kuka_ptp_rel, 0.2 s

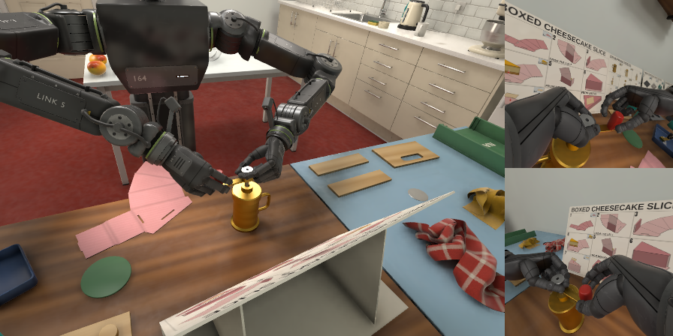R joints 100 29 -114 101 71 -15 86, 525 66 957, -23 67 -71, 95 32 0, 25, tips 11 20 105, 20 58 106, 5 57 105, -8 34 56, -18 33 50. L joints 50 64 -67 117 61 -16 83, 515 113 950, 4 -90 -43, -100 -5 0, 0, tips 16 -30 102, 15 -42 102, 5 -40 53, -8 -35 47, -18 -35 43. Torso joints 680. Base. Camera 957 -46 1316, -74 31 -59, 34 94 7

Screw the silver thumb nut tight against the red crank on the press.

R: PTP_REL {A1 -0.03, A2 -0.02, A3 0.04, A4 0.00, A5 -0.08, A6 -0.04, A7 0.06}
R: GRIP(21.3)
L: PTP_REL {A1 0.25, A2 -0.72, A3 0.75, A4 -3.21, A5 25.66, A6 -2.40, A7 -26.95}
